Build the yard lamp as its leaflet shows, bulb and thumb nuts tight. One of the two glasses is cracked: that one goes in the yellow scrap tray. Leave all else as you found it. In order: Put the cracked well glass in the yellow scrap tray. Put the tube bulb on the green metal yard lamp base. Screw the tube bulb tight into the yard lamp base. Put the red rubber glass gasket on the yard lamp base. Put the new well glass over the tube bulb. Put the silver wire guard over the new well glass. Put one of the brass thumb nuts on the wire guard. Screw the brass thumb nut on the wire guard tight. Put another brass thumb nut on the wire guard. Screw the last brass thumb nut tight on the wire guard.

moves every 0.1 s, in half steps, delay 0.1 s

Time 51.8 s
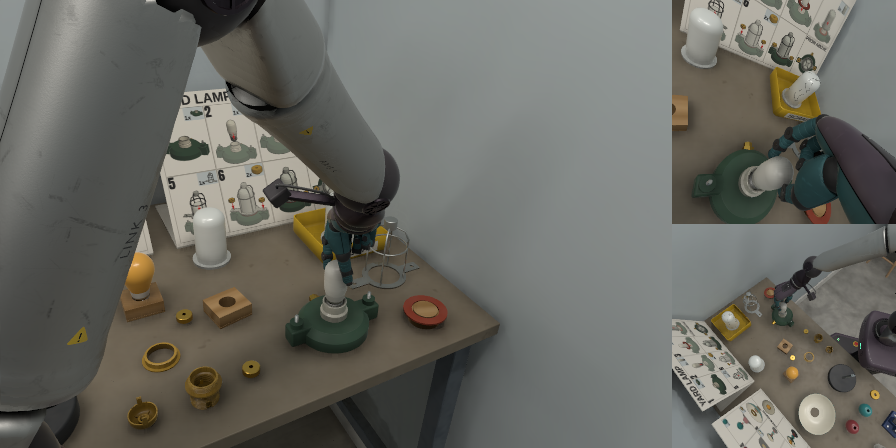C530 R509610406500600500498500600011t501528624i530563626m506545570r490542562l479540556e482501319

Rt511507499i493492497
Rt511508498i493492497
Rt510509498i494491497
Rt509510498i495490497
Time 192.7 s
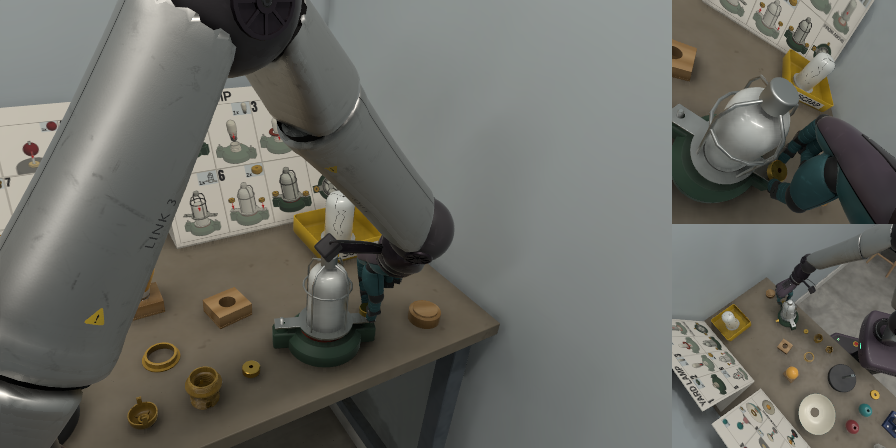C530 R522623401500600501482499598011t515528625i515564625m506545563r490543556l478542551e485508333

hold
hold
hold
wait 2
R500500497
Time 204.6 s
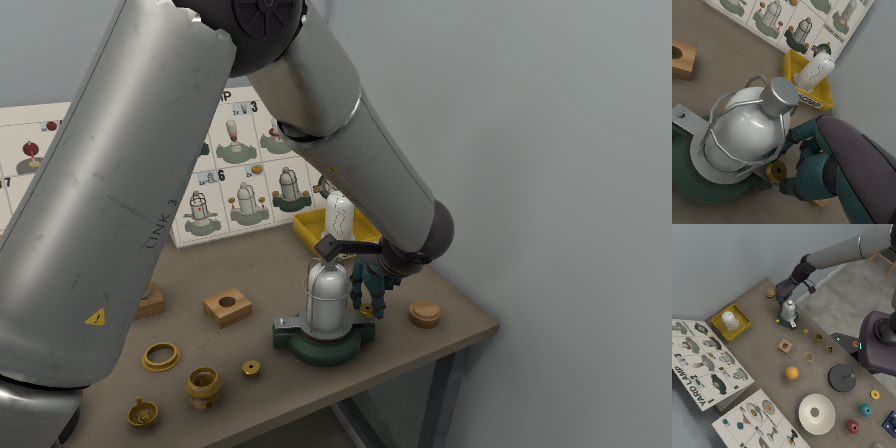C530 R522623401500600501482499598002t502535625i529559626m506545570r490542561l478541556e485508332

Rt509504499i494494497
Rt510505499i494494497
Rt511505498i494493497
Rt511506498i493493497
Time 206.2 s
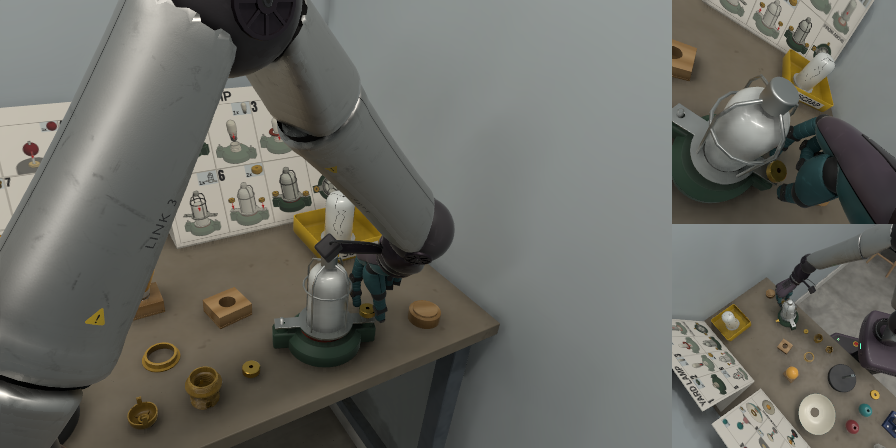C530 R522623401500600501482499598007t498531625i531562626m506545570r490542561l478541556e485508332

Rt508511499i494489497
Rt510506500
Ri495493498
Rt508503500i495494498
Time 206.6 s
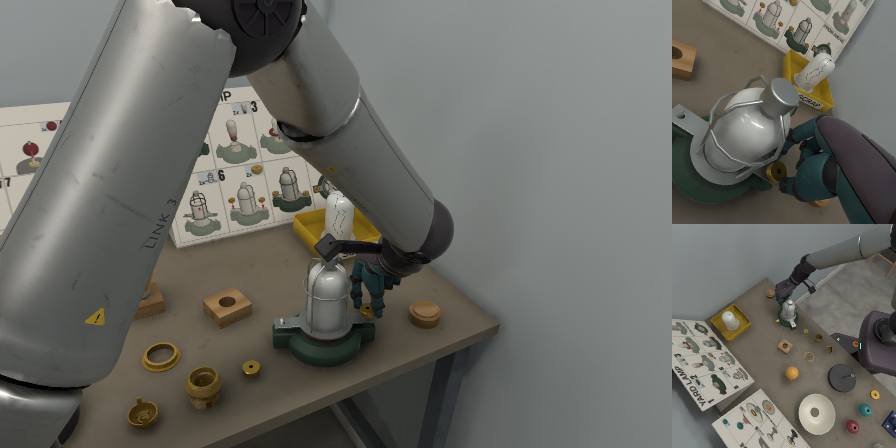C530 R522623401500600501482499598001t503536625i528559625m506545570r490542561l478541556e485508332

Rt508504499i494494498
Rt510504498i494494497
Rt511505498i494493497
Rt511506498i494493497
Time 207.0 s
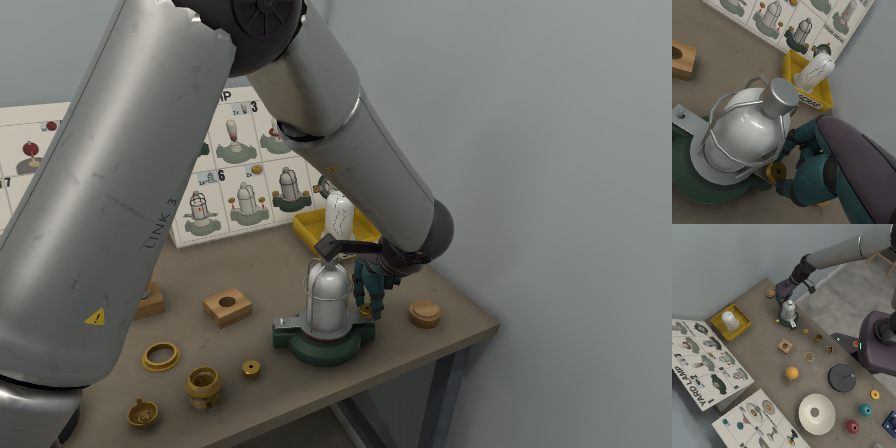C530 R522623401500600501482499598007t509532624i522563626m506545570r490542561l478541556e485508332

Rt510507498i494492497
Rt509508498
Rt505498500i497501500
Rt503495500i499503500
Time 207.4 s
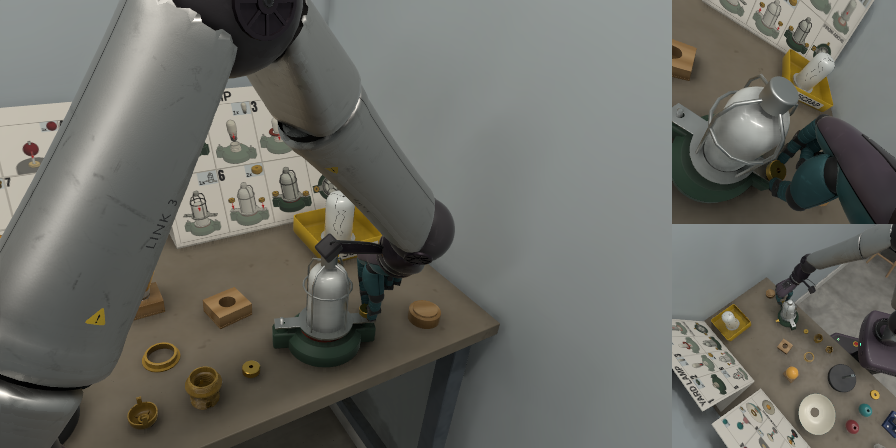C530 R522623401500600501482499598010t516529625i515565626m506545570r490542561l478541556e485508332

Rt502494500i499505500
Rt498495500i501503500
Rt491498500i507501500
Rt485503500i513496500
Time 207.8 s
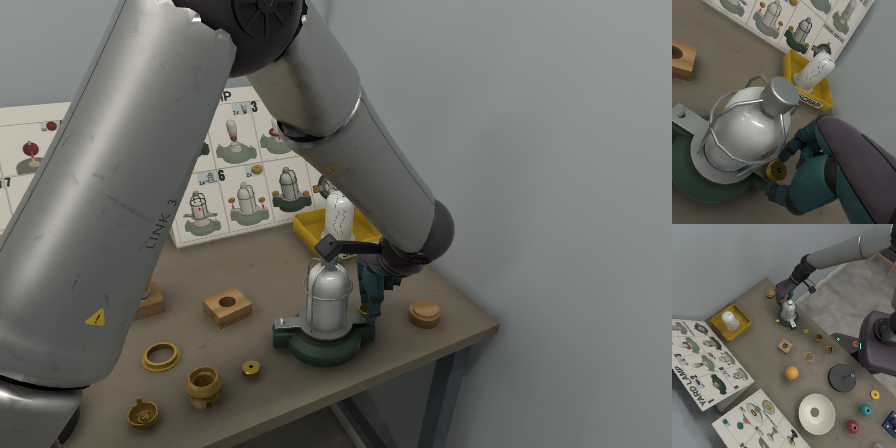C530 R522623401500600501482499598017t514524625i517568626m506545570r490542561l478541556e485508332

Rt484507500i515493500
Rt490509500i509492500
Rt499510500i501492499
Rt506511499i495490498
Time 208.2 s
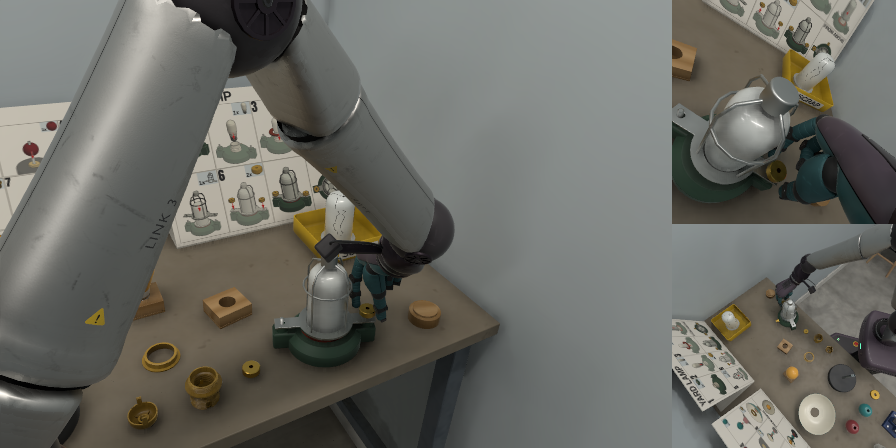C530 R522623401500600501482499598005t499532625i531560626m506545570r490542561l478541556e485508332

Rt509511499i494490497
Rt509505500i495492498
Rt509504500i495493498
Rt510504499i495493497
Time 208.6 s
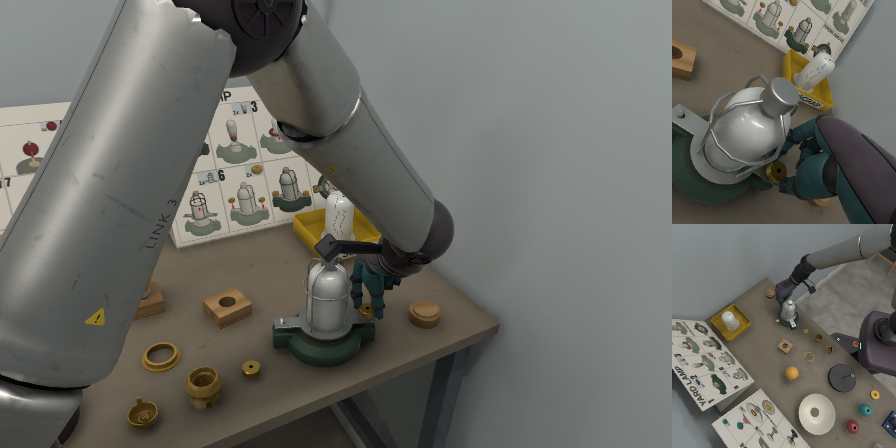C530 R522623401500600501482499598003t503534625i527560626m506545570r490542561l478541556e485508332

Rt510505498i494493497
Rt511506498i493493497
Rt511507498i492493497
Rt511508498i493492497
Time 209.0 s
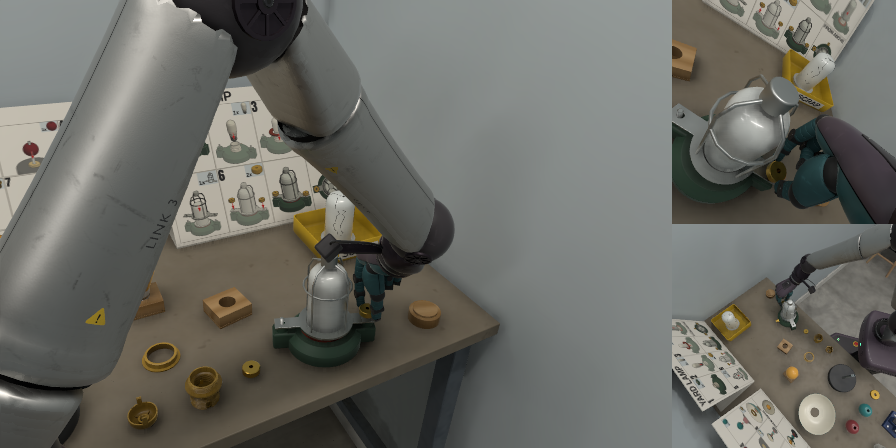C530 R522623401500600501482499598009t509530625i521563626m506545570r490542561l478541556e485508332

Rt510509497
hold
Rt504499500i499502500
Rt502496500i499505500
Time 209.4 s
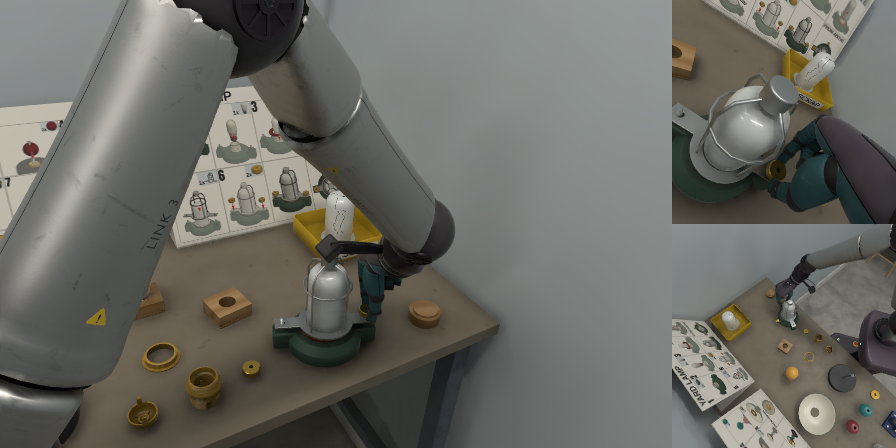C530 R522623401500600501482499598011t515528625i515564626m506545570r490542561l478541556e485508332

Rt501496500
Rt495497500i505502500
Rt487501500i511498500
Rt484506500i515494500
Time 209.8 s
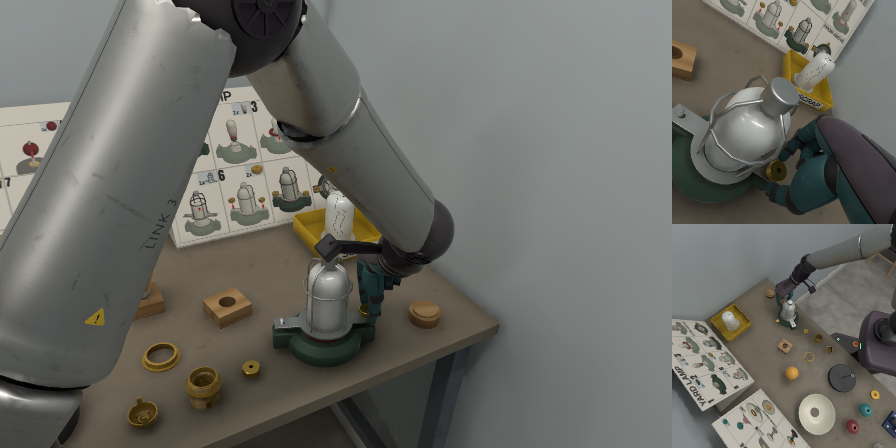C530 R522623401500600501482499598017t511524625i520568626m506545570r490542561l478541556e485508332

Rt487509499i511492499
Rt495509499i504492499
Rt503510499i497491498
Rt508510500i494490498
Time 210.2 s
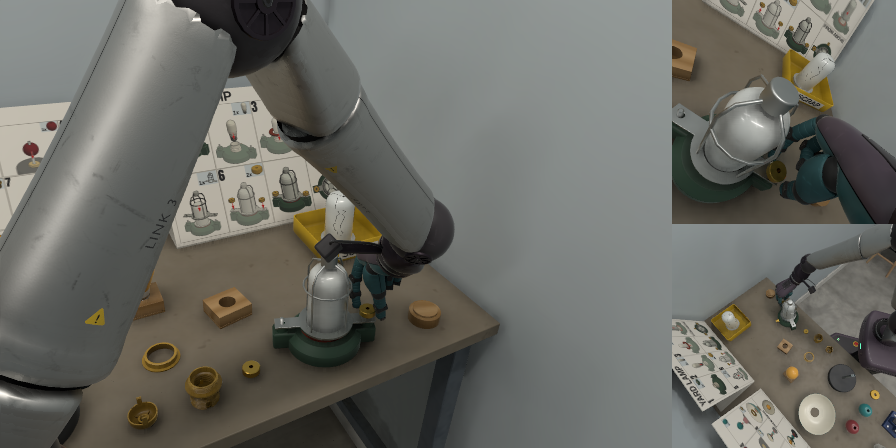C530 R522623401500600501482499598002t500534624i530559625m506545570r490542561l478541556e485508332

Rt509506500i495492498
Rt509505500
Rt509504499i495493497
Rt510504499i494494497
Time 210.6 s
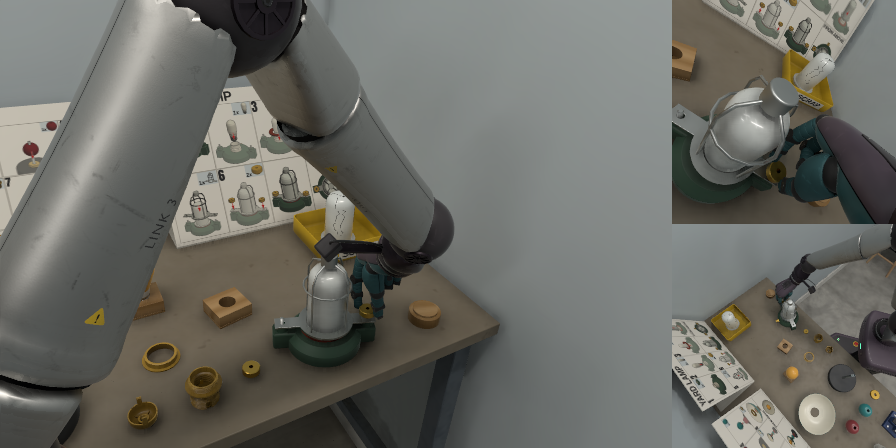C530 R522623401500600501482499598003t503534625i527560626m506545570r490542561l478541556e485508332

Rt511505498i493494497
R500500497t511506498i493493497
Rt511507498i493492497
Rt511508498i495491497
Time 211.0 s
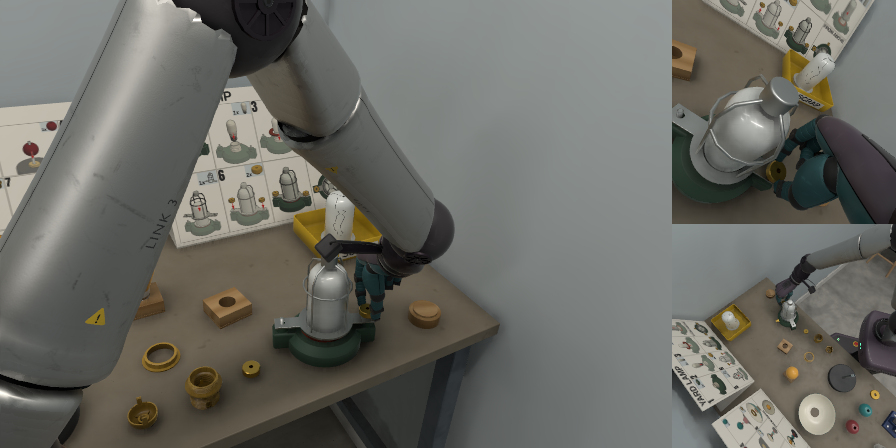C530 R522623401500600501482499598009t510530625i519563626m506545570r490542561l478541556e485508332

hold
Rt505499500i498501500
Rt503496500i499504500
Rt502495500i499505500
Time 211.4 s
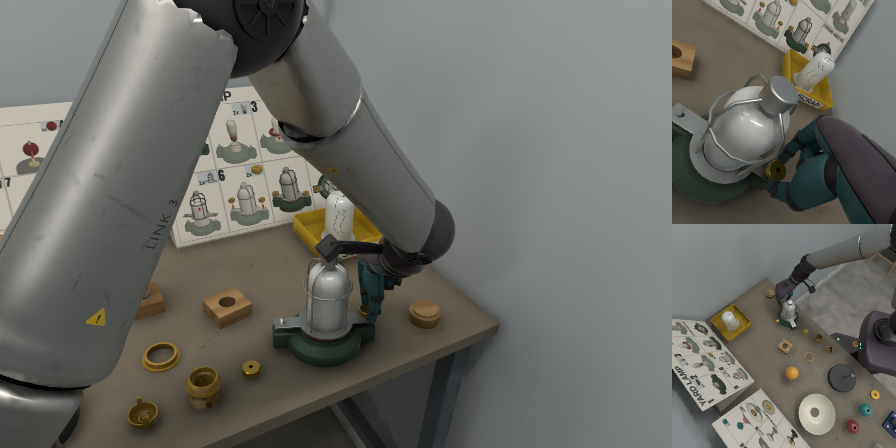C530 R522623401500600501482499598013t516527625i515566626m506545570r490542561l478541556e485508332

Rt497496500i502503500
Rt490500500i509500500
Rt484504500i514495500
Rt485508500i514493500
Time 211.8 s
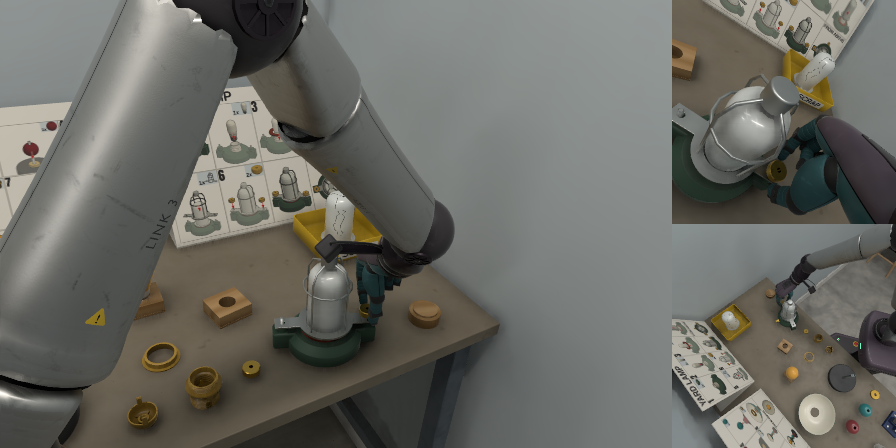C530 R522623401500600501482499598014t504526625i526566626m506545570r490542561l478541556e485508332

Rt492509499i508492499
Rt501510499i500491499
Rt507511499i494490498
Rt508509499i494490497
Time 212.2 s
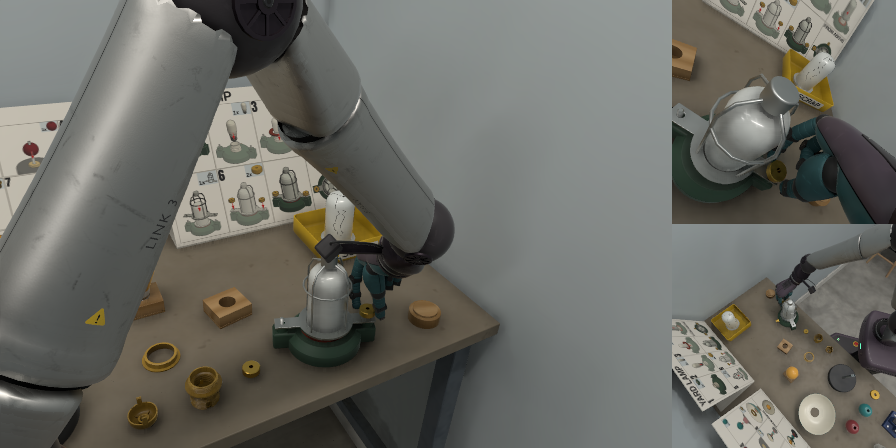C530 R522623401500600501482499598001t501535625i530558625m506545570r490542561l478541556e485508333

Rt508505500i495493498
Rt509504500i495493498
Rt510504499i494494497
Rt510505499i493494497
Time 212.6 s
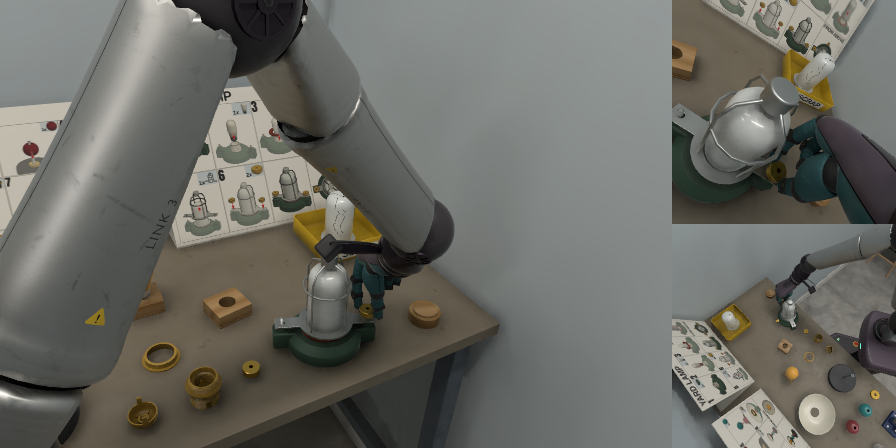C530 R522623401500600501482499598005t504532625i526561626m506545570r490542561l478541556e485508332

Rt511506498i493493497
Rt511507498i493492497
Rt510508497i494492497
Rt509509497
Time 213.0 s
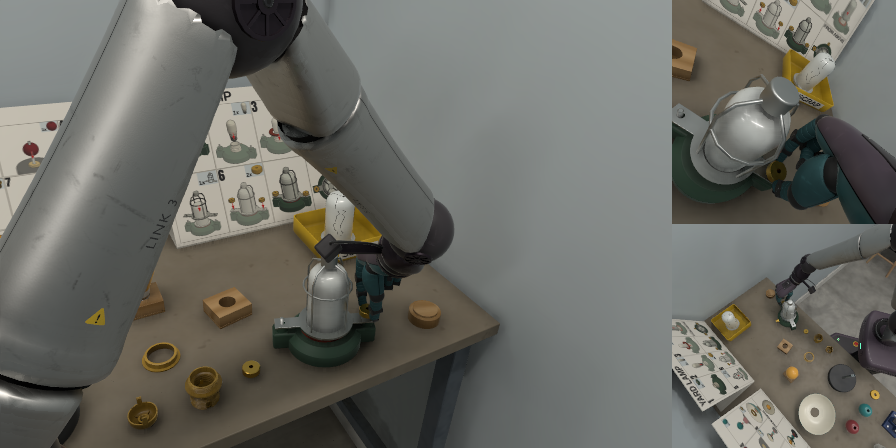C530 R522623401500600501482499598009t512530625i518563626m506545570r490542561l478541556e485508333

Rt508509497
Rt503497500i499502500
Rt502494500i499505500
Rt499495500i500505500
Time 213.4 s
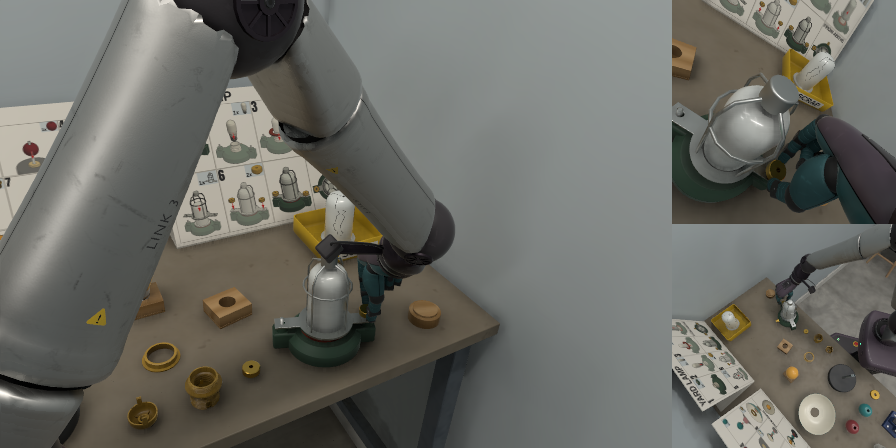C530 R522623401500600501482499598015t517526625i515567626m506545570r490542561l478541556e485508332

Rt493497500i506502500
Rt486502500i512498500
Rt484507500i515493500
Rt489509500i511492500
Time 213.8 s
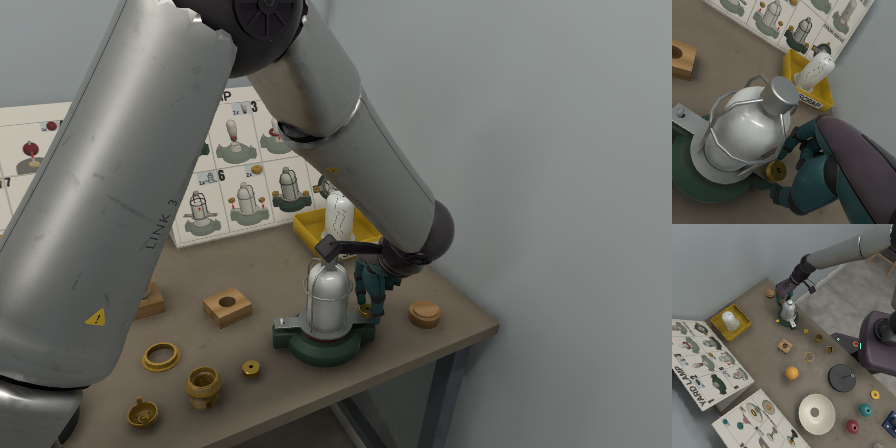C530 R522623401500600501482499598014t504526625i527566626m506545570r490542561l478541556e485508332

Rt497509500i503491499
Rt505510499i496490498
Rt508510499i493490497
Rt508506500i494492498
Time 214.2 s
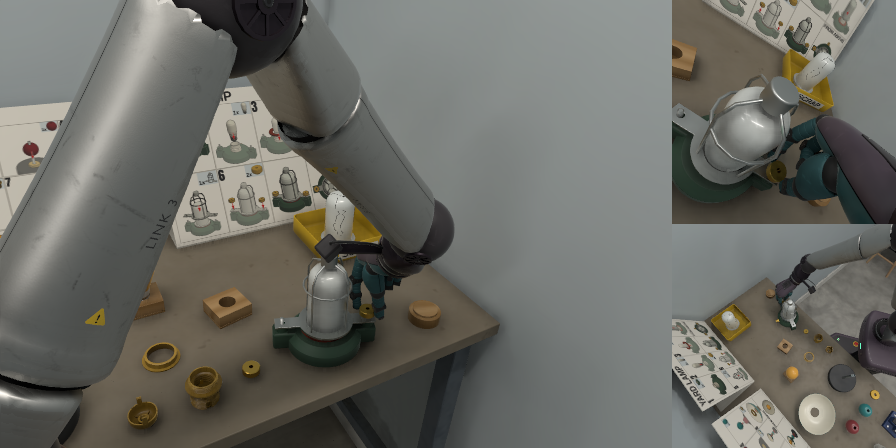C530 R522623401500600501482499598001t501535625i529559626m506545570r490542561l478541556e485508333

Rt508505500i495493498
Rt509505499i495493497
Rt510505499i494493497
Rt511505498i493493497
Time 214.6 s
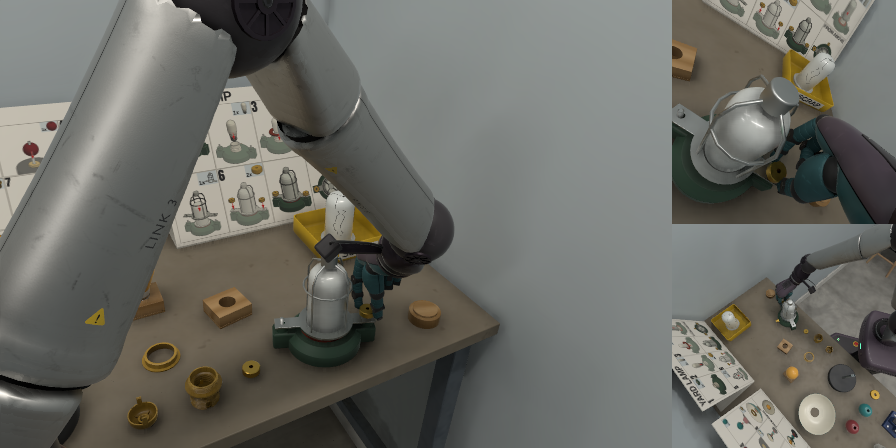C530 R522623401500600501482499598006t505532625i525561626m506545570r490542561l478541556e485508333

Rt511506498i493493497
Rt511508497i494492497
Rt510509497i495491497
Rt508510497
